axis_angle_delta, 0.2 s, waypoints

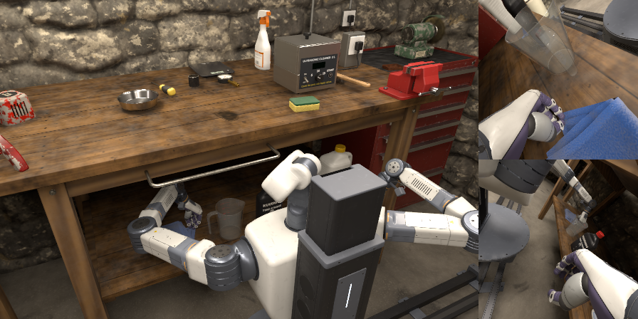R 198 -394 621, 0 -2 -100, 50 87 -1, 30, tips 15 24 125, 21 70 126, 4 69 125, -13 70 121, -28 72 109. L 616 169 444, 3 25 -97, 9 97 25, 0, tips 16 -45 122, 22 -58 125, 4 -44 124, -13 -47 122, -28 -49 110. Base. Camera -574 456 1477, 79 -35 -50, -41 -91 -2

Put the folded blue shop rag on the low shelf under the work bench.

right gripper: 3.0; thumb: 0.0 0.0 0.0; index: 0.0 0.1 0.0; ring: 0.0 0.0 0.0; little: 0.0 0.0 0.0
left position: -0.1 -0.1 -0.1; rotation: 0.74 -0.50 -0.45 5.6; thumb: 0.1 -1.2 -0.5; index: -0.1 1.1 -0.4; middle: 0.1 0.2 -0.1; ring: 0.0 0.0 0.0; little: 0.0 0.0 0.0
base: 0.0 0.0 0.0
